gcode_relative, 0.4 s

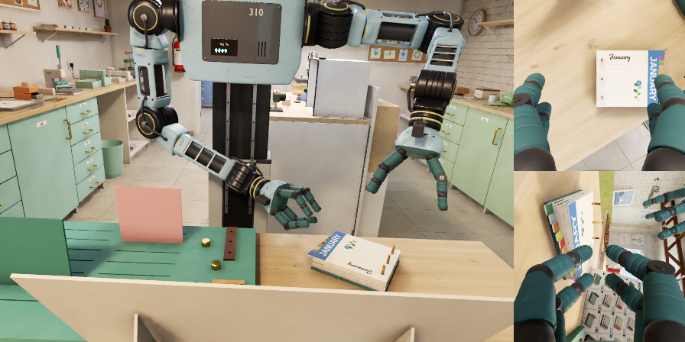R 329 180 78, 65 75 -15, 6 14 99, 13, tips 18 -15 131, 19 15 131, -19 14 131, -19 -14 131. L 426 348 180, 36 -23 -91, -54 -84 0, 112, tips 18 66 131, 19 -66 131, -19 -66 131, -19 66 131. Base. Camera 1062 40 441, -94 2 -33, 0 100 4

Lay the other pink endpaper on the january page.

T1 G91 G1 X6.1 Y-28.3 Z39.9 A-6.9 B-3.5 C8.3 S13.4
